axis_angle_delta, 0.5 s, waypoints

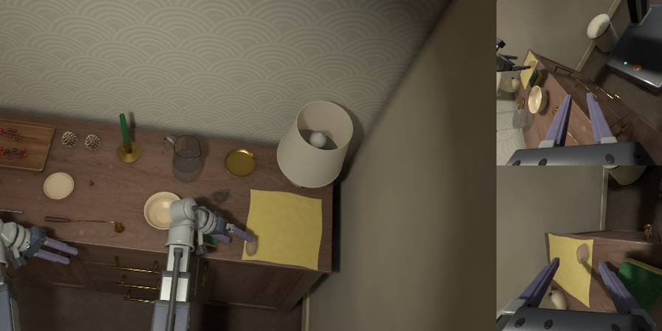R 556 -312 86, 0 -67 -74, 10 74 -67, 77. L 445 156 99, 0 -72 -69, -58 56 -59, 29. Camera 41 -225 1599, 45 -6 -89, 9 -99 11

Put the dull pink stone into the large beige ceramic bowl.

right position: 0.3 -3.8 -4.7; rotation: 1.00 0.02 0.07 22.6; gripper: 6.8
left position: 0.0 0.0 0.0
